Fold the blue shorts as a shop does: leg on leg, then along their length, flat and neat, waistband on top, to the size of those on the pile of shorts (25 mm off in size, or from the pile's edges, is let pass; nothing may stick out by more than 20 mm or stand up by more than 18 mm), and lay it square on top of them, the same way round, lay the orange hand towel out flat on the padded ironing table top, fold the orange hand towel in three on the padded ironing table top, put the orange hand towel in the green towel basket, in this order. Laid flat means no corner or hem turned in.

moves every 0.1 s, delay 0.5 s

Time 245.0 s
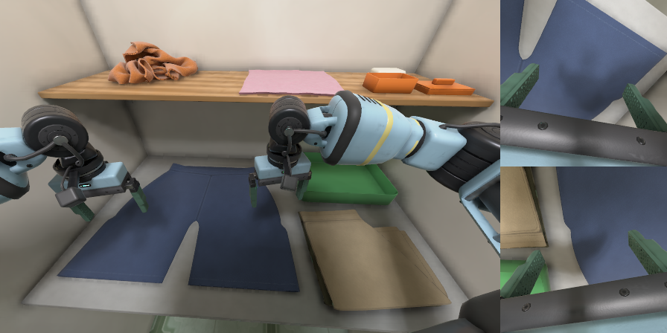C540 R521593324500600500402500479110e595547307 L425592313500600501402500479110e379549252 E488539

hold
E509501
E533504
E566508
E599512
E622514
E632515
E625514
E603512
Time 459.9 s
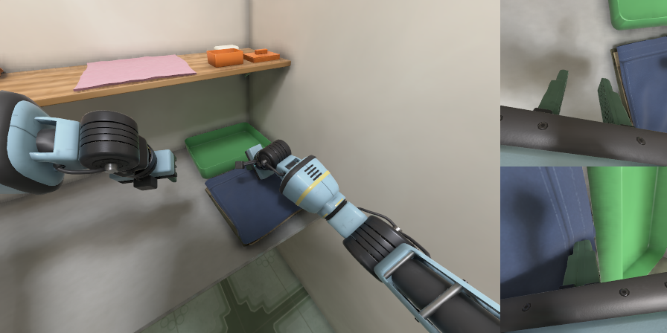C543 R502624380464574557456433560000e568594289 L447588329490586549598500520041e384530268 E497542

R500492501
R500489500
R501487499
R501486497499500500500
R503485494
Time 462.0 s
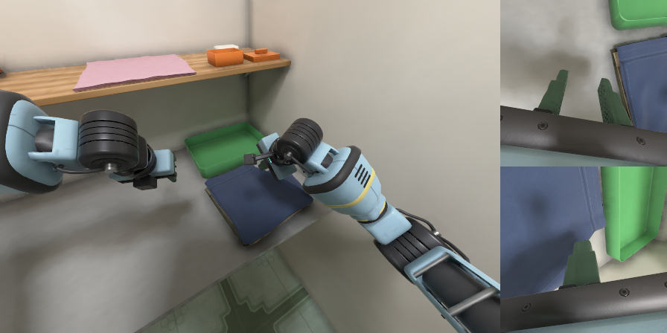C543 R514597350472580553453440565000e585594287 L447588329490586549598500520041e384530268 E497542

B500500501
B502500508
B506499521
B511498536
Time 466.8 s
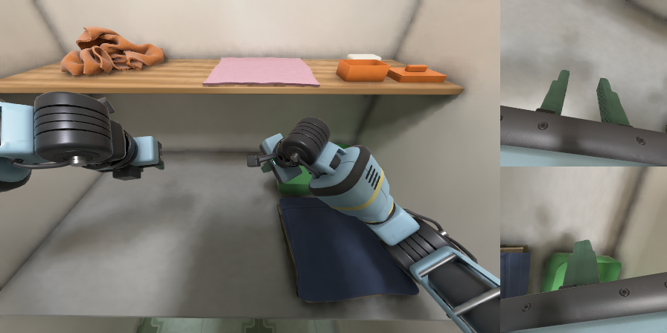C543 R515596347472581552452441565000e586593287 L442574329489579560598500519038e379526261 E497542

L491473502505501501500e495494489
L490472503505500501500e495493489
L489470504505500501500e495494489
L489468505505501500500e496494489
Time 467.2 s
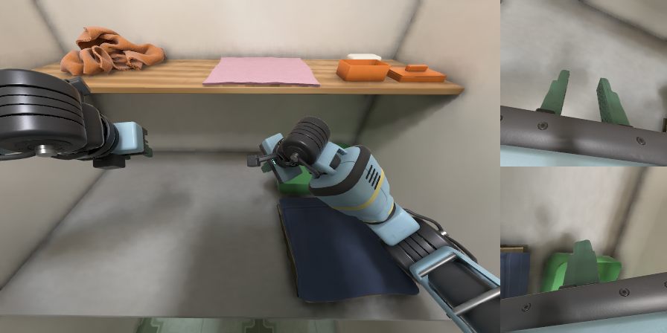C543 R515596347472581552452441565000e586593287 L438564329487573567598500519038e376524256 E497542

L489467506505501500500e496498492
L489468507504501501500e497501496
L488471508503501501500e498502498
L489472508503501500497e500497497
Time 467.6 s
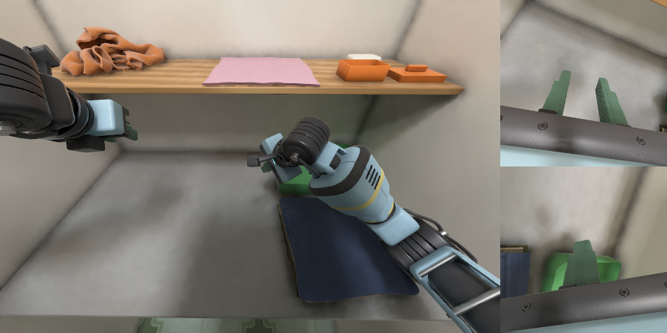C543 R515596347472581552452441565000e586593287 L434552330486568572598500518035e374521251 E497542

L489475508503501500500
L489477509503501501500
L489482510503501501500
L489487510
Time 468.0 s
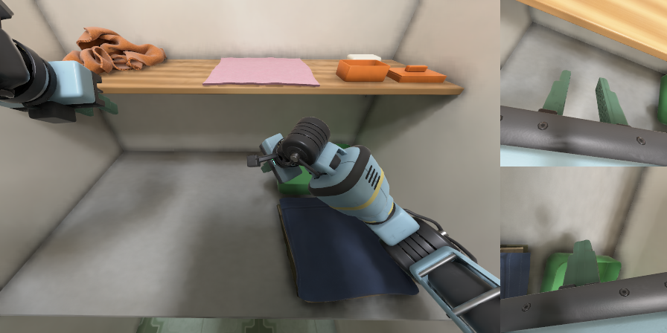C543 R515596347472581552452441566000e586593287 L429538333487563577599500516035e373521249 E497542

L489489512502501500500
L489490515
L490492517
L491493518501501500500
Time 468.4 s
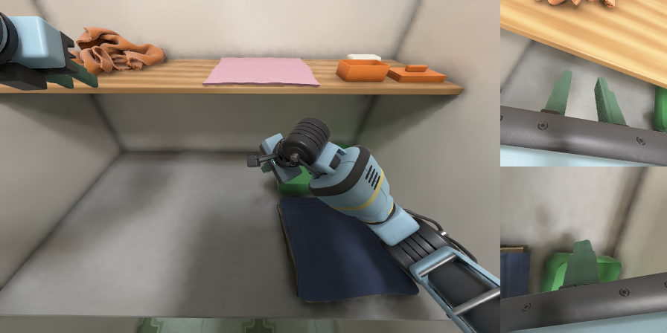C543 R515596347472581552452441565000e586593287 L424527336488560579599500515032e373520248 E497542

L491493518
L490494518501501500500
L491496518
L492498518501500500500
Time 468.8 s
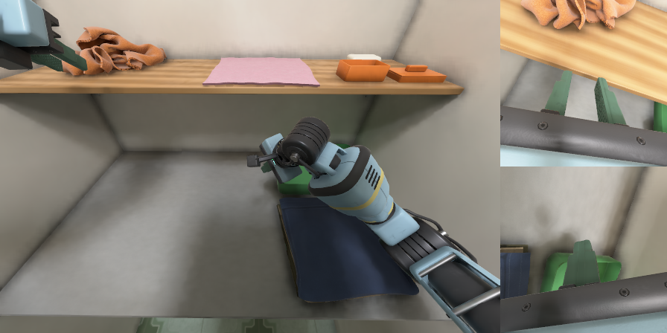C543 R515596347472581552452441565000e586593287 L419523342489558581599500514032e373520249 E497542

L493498517e504498505
L494499514501501500500e503498503
L497499508
hold
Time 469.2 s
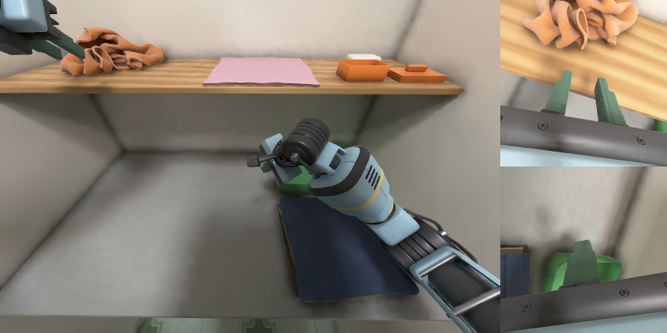C543 R515596347472581552452441565000e586593287 L414520350490557581599500512032e375520252 E497542

hold
hold
L499504503
L499507505
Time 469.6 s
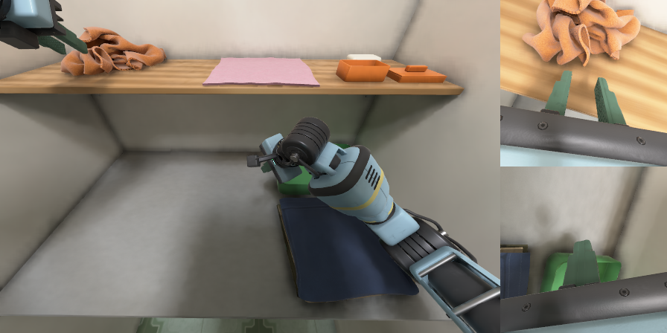C543 R515596347472581552452441566000e586593287 L412519357491557582599500511032e377519253 E497542

L499510507
L499512508
L498513508501499501500
L498511508
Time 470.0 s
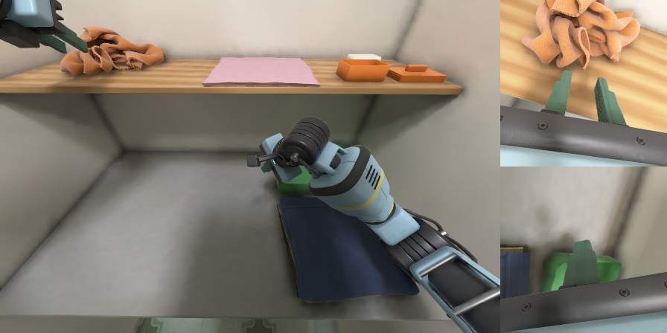C543 R515596347472581552452441565000e586593287 L412519357491556582599500511032e377519254 E497542

L499510507500500500500
L500508505
L500505503
hold
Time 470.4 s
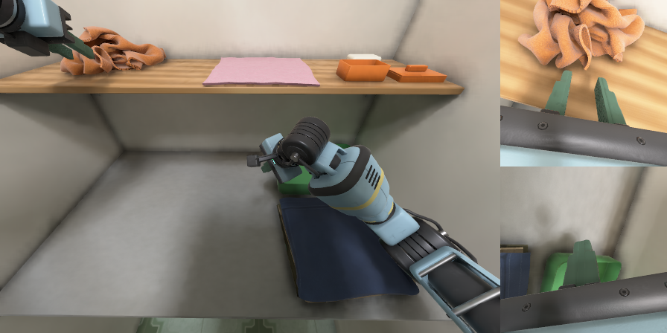C543 R515596347472581552452441566000e586593287 L411524360491556582599500512032e377521255 E497542

hold
hold
L500501500501500500497
L501502502
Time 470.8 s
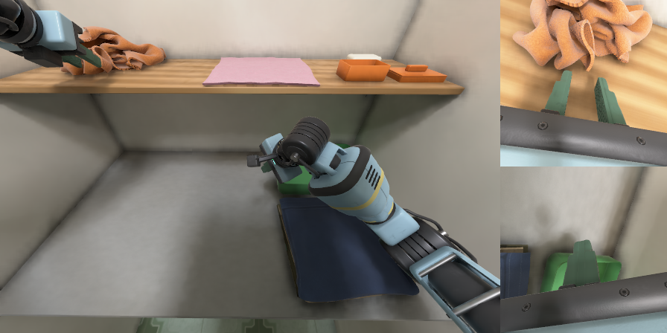C543 R515596347472581552452441566000e586593287 L411528363490556582599500512032e377523256 E497542

L502503504501501500496
L502503505502501500500
L502503505502501500500
L501503504502501500500
L501503504502501500497
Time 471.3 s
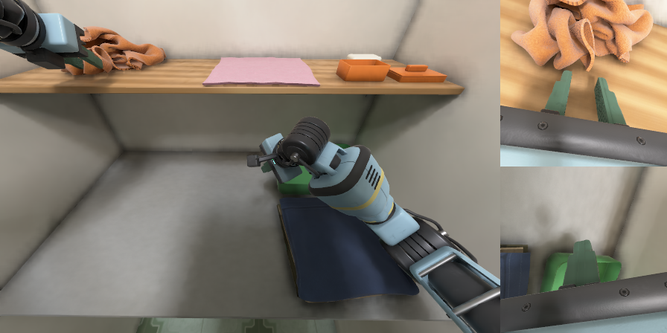C543 R515596347472581552452441565000e586593287 L411528363490555583599500512029e377523256 E497542

L501503504501501500500
L501503505501501500500
L501503506
L501502505502501500500
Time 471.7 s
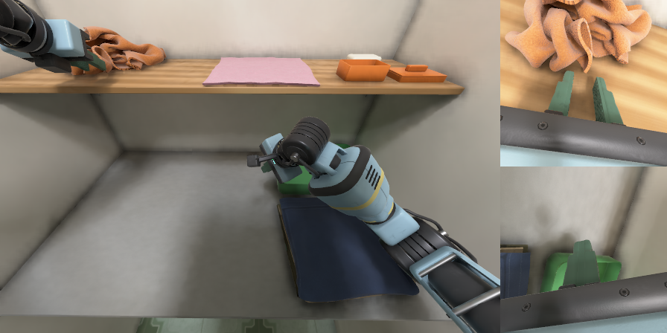C543 R515596347472581552452441566000e586593287 L412530365491553584599500510027e377524257 E497542

L501502505
L500502505
L500502505
L500502505
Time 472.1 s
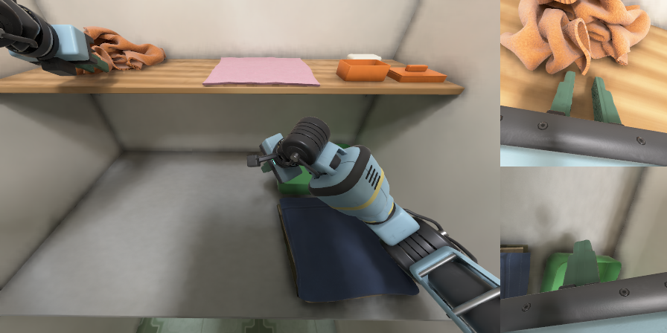C543 R515596347472581552452441566000e586593287 L412531367492551585600500509024e377525258 E497542

L500503505
L500502505
L500502505
L500502506
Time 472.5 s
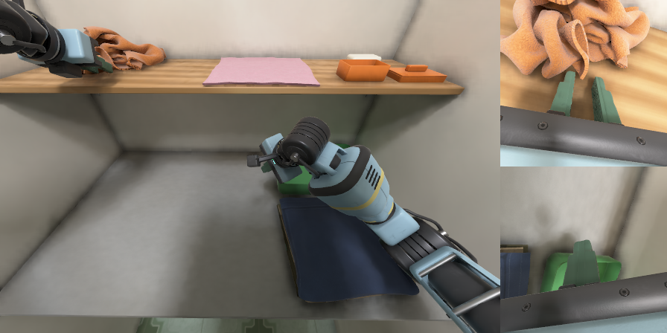C543 R515596347472581552452441566000e586593287 L412532370493550586600500508024e378526259 E497542

L500502506
L500501505e503496502
L500501505
L500501505
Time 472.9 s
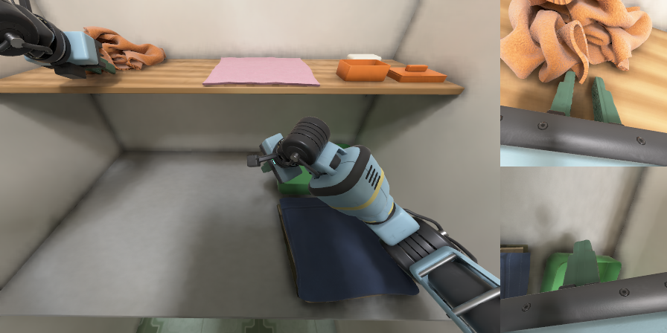C543 R515596347472581552452441566000e586593287 L412533372493550586600500508024e379526260 E497542

L500502505
L499501505
hold
hold
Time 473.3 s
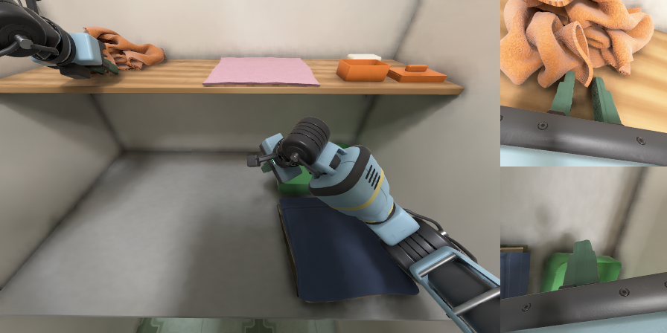C543 R515596347472581552452441565000e586593287 L412534374493550586600500508024e380525262 E497542

hold
L501502501500500500492
L502502501500500500485
L504501501
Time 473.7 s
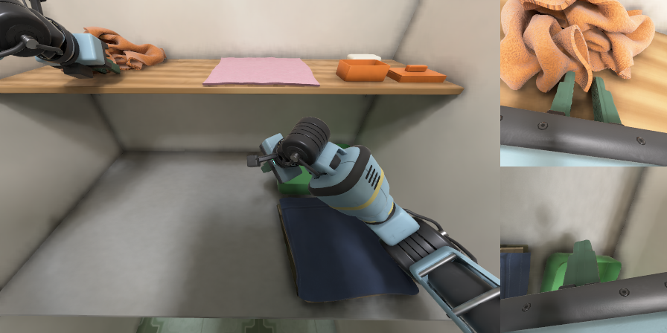C543 R515596347472581552452441565000e586593287 L412534376493550586600500508024e381525263 E497542

L505502501500501500495
hold
hold
hold
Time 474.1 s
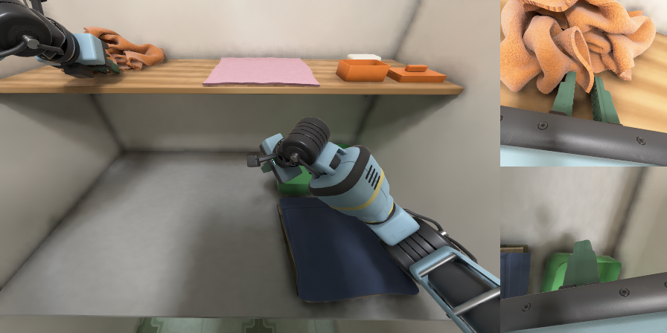C543 R515596347472581552452441565000e586593287 L412534377493550586600500509010e381525263 E497542

hold
hold
hold
hold
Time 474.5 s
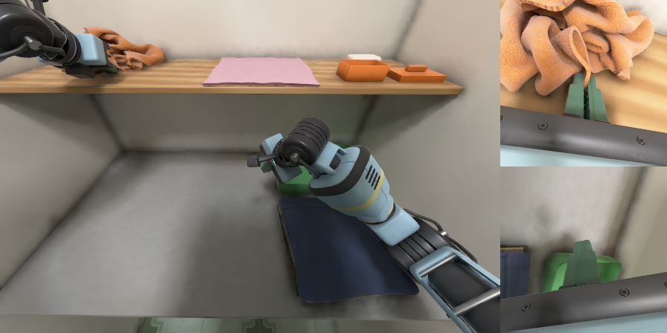C543 R515596347472581552452441565000e586593287 L412534377493549587600500508003e381525263 E497542

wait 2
E507491
E528468
E556437
E578413
E583406
E569423
E542453
hold
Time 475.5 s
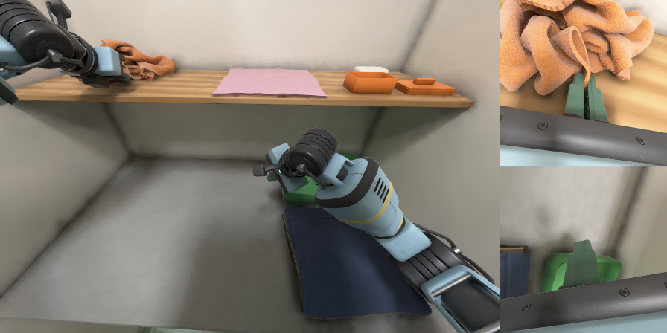C536 R527599345477581555459441570000e592596278 L428536384502549587600500498003e385528275 E503536

hold
hold
hold
hold
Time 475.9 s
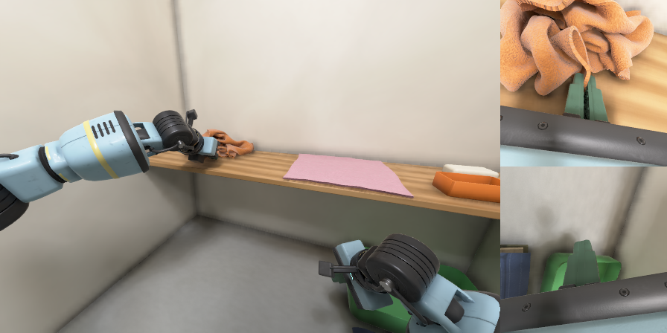C516 R563607332496581559483441579000e603604248 L481545400529549582594500467003e406537309 E521516

hold
L501498499
L501494497499500500500
L500489496
L499487496
L498488496
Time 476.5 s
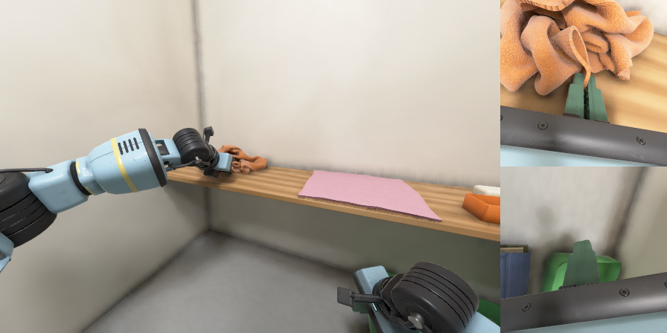C515 R565608331497581559485441580000e604605246 L485545401531549581593500464003e408537312 E522514

L499488496
L499487496
L499485495
L499484494
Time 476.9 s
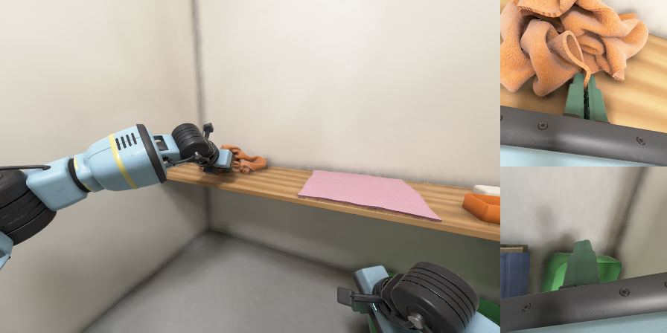C515 R565608331497581559485441580000e604605245 L485542399531550581593500464003e408536311 E522514

L499484493
L498483493
L499481493
L499480493
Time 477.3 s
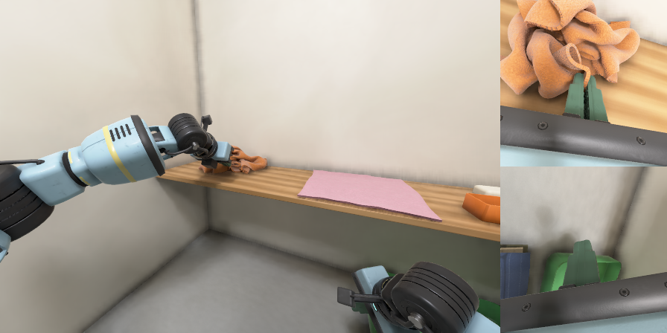C515 R565608331497581559485441580000e604605245 L485536397531550581593500464003e408534310 E522514

L499479492e501488495
L499478491
L500477490
L500476490
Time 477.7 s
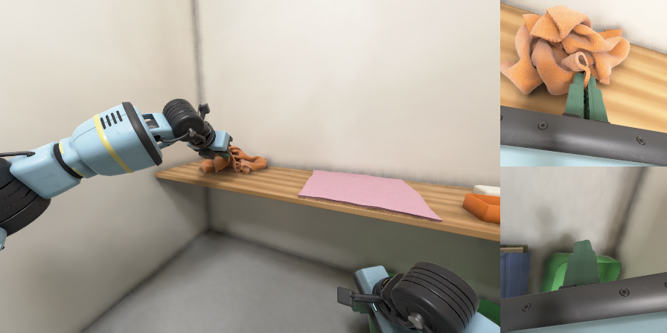C515 R565608331497581559485441580000e604605245 L484528394531550581593500464003e408531309 E522514

L499475490
L499475489
L500475489501501500500
L500475488
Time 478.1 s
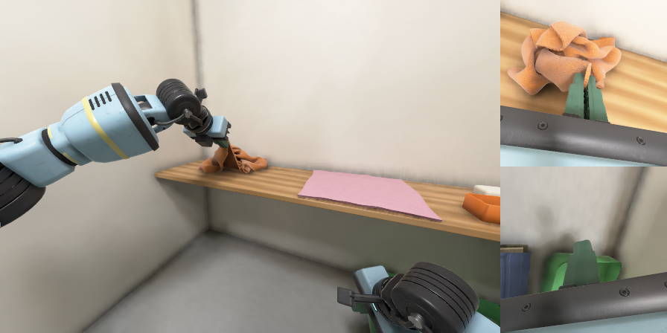C515 R565608331497581559485441580000e604605245 L484518390531550581593500464003e409526307 E522514

L500477488
L500477488e505494498
L500478488500501499500e505496500
L500481488e505497500
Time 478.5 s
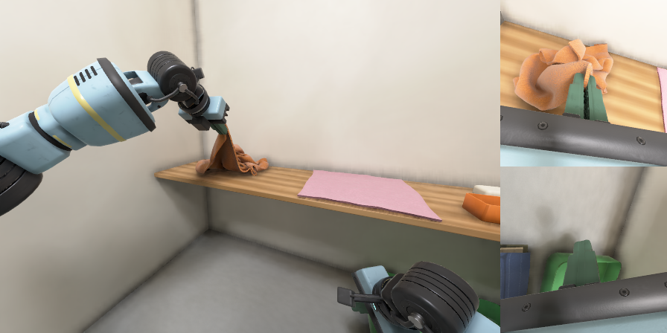C515 R565608331497581559485441580000e604605245 L484507385531550581593500464003e411521306 E522514

L499481488501501500500e505497500
L500482487e505495499
L501482487501501500500
L500483487
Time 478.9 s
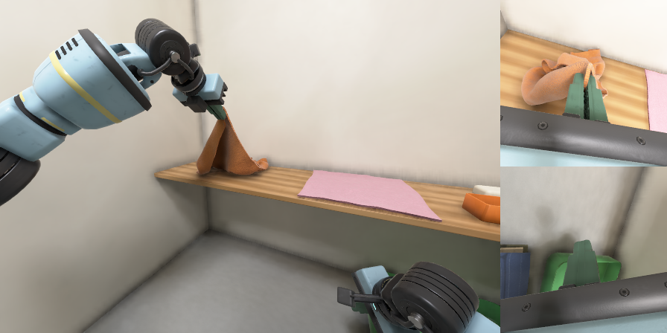C515 R565608331497581559485441580000e604605245 L484498380532549581593500463003e413518305 E522514

L500484487500501500500e506497500
L500485487
L500487488500501500500
L500486487e504496498
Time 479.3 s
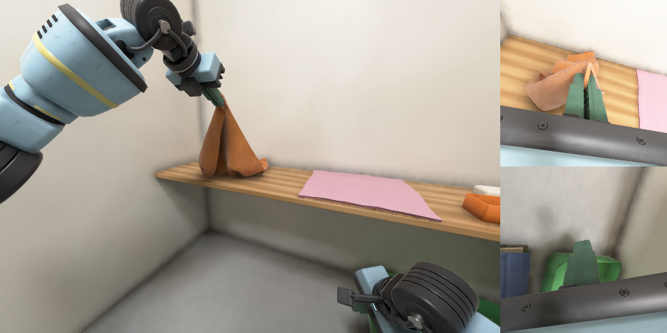C515 R565608331497581559485441580000e604605245 L484489374533548581592500462003e415516304 E522514

L500487487500501500500e506499501
L500489489500501500500
L501489489
L500490489501501500500
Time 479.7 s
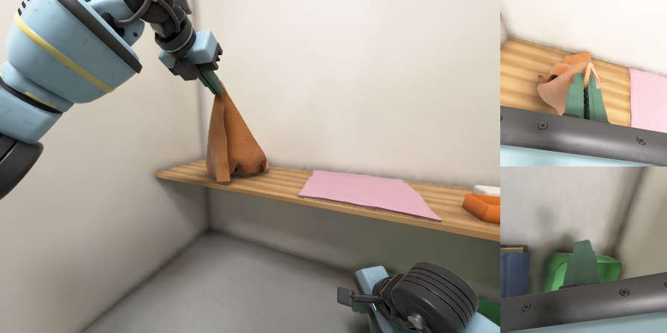C515 R565608331497581559485441580000e604605245 L483483368534548581592500461003e417514303 E522514

L500491490
L500492491500501499500
L500493492
L500496495500501500500
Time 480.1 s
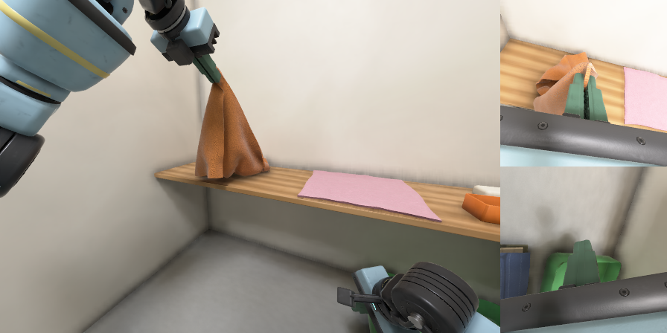C515 R565608331497581559485441580000e604605245 L484478363536548580591500460003e419512303 E522514

hold
hold
hold
hold
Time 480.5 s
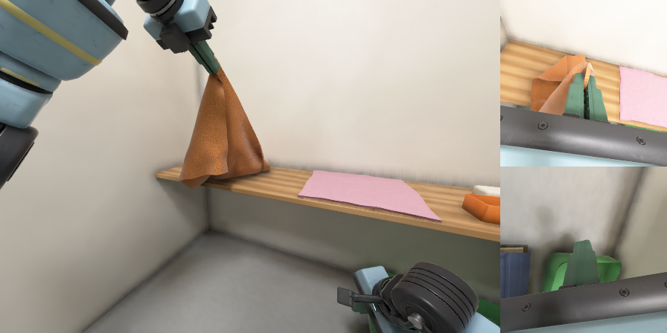C515 R565608331497581559485441580000e604605245 L483474359537547580591499458003e419510302 E522514

hold
hold
hold
hold
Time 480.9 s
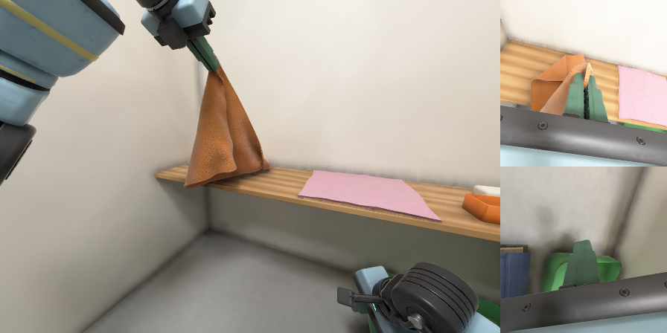C515 R565608331497581559485441580000e604605245 L483474359537547580591500458003e419510301 E522514

hold
hold
hold
hold
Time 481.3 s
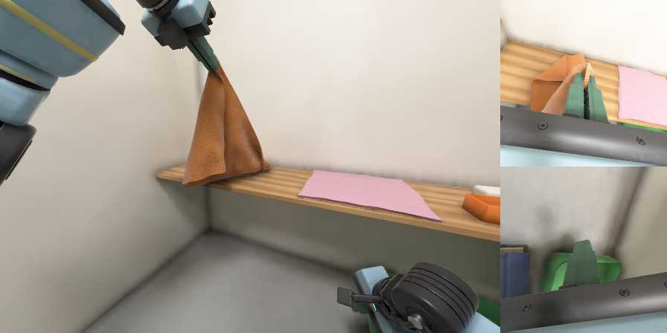C515 R565608331497581559485441580000e604605245 L483474359537547580591500458003e419510301 E522514

hold
hold
hold
hold
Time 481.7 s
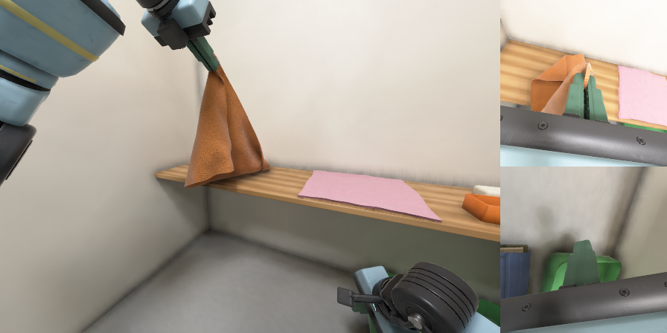C515 R565608331497581559485441580000e604605245 L483474359537547580591500458003e419510302 E522514

hold
hold
hold
hold
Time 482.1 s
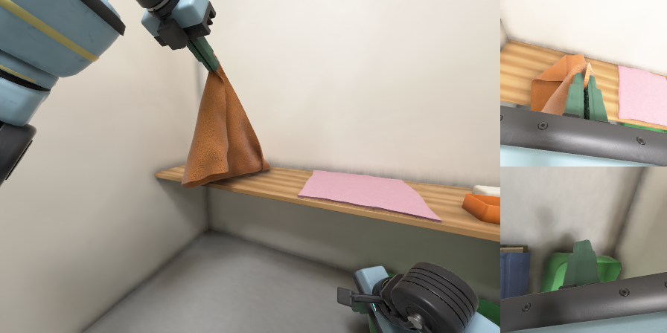C515 R565608331497581559485441580000e604605245 L483474359537547580591500458003e419510302 E522514

hold
hold
hold
hold
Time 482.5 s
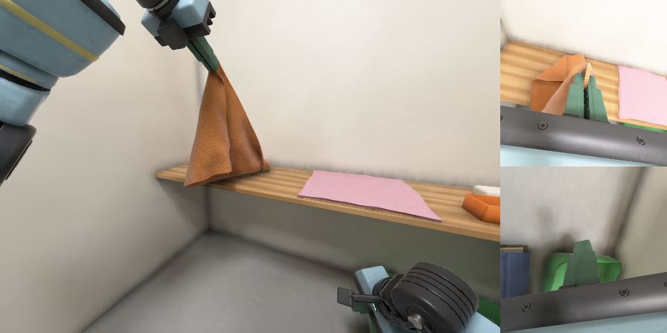C515 R565608331497581559485441580000e604605245 L483474359537547580591500458003e419510301 E522514

hold
hold
hold
B500505498
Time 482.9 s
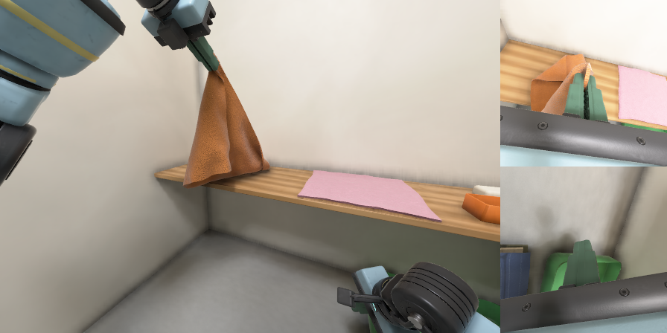C515 R565608331497581559485441580000e604605245 L483474359537547580591500458003e419510301 E522514

B500513495
B500521491
B500526489
B500529488
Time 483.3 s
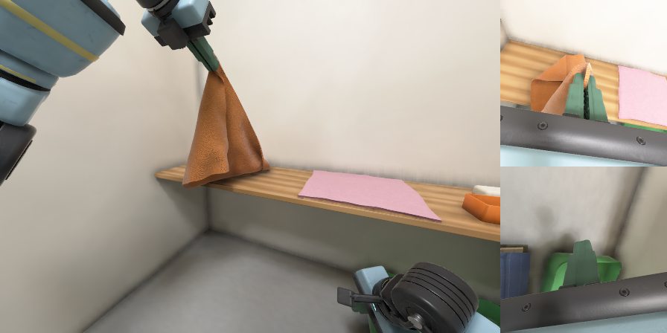C515 R565608331497581559485441580000e604605245 L483474359537547580591500458003e419510301 E522514

B500527489
B500523490
B500517493
B500508497
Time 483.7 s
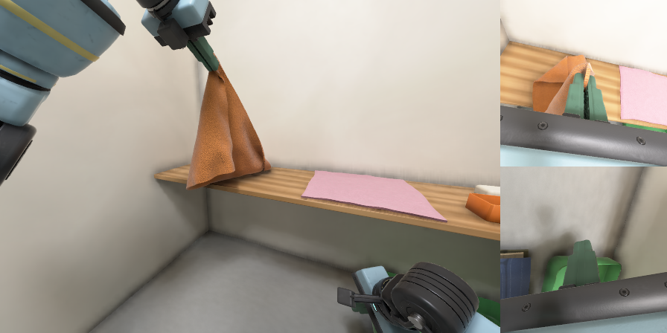C515 R565608331497581559485441580000e604605245 L483474359537547580591500458003e419510302 E522514

hold
hold
hold
hold
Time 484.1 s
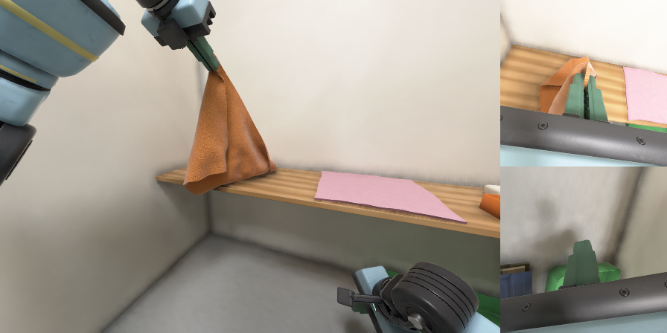C515 R565608331497581559485441580000e604605245 L483474359537547580591499458003e420510301 E522514

hold
hold
hold
hold
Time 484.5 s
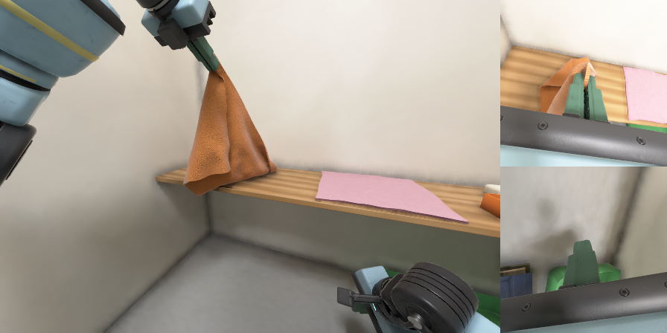C515 R565608331497581559485441580000e603605246 L484474359537547580591500458003e419510302 E522514

hold
hold
hold
hold
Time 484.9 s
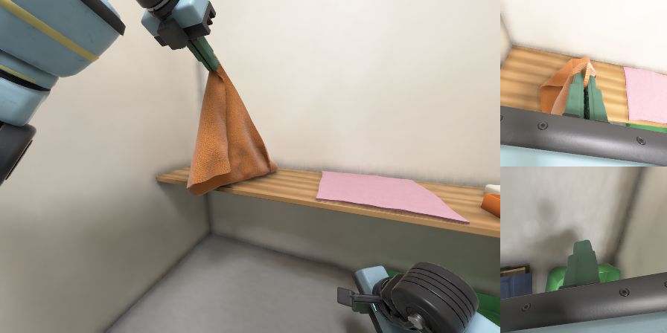C515 R565608331497581559485441580000e604605245 L483474359537547580591500458003e419510302 E522514

hold
hold
hold
hold
